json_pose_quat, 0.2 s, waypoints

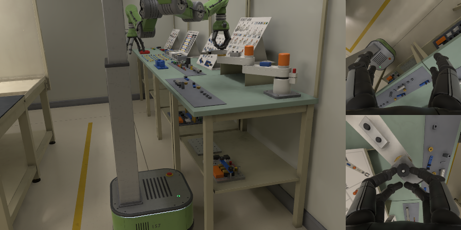R 502 182 1021, 0 -1 -100, -100 6 0, 24, tips 18 -20 147, 18 20 146, -18 8 143, -18 -9 143. L 22 539 992, 0 0 -100, 68 73 0, 126, tips 18 74 147, 18 -74 147, -18 -74 147, -18 74 147. Base. Camera -147 -1569 1196, 18 94 -30, 98 -20 -4
{"right": {"position": [0.502, 0.182, 1.021], "rotation": [0.003, 0.687, -0.727, 0.001], "gripper": 0.024, "thumb": [0.018, -0.020, 0.147], "index": [0.018, 0.020, 0.146], "middle": [-0.018, 0.008, 0.143], "ring": [-0.018, -0.009, 0.143]}, "left": {"position": [0.022, 0.539, 0.992], "rotation": [0.002, 0.368, 0.930, -0.001], "gripper": 0.126, "thumb": [0.018, 0.074, 0.147], "index": [0.018, -0.074, 0.147], "middle": [-0.018, -0.074, 0.147], "ring": [-0.018, 0.074, 0.147]}, "base": [0.000, 0.000, 0.000]}

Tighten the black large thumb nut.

{"right": {"position": [0.511, 0.178, 1.020], "rotation": [0.000, 0.476, -0.880, -0.001], "gripper": 0.009, "thumb": [0.018, -0.011, 0.144], "index": [0.018, 0.009, 0.143], "middle": [-0.018, 0.010, 0.143], "ring": [-0.018, -0.011, 0.143]}}
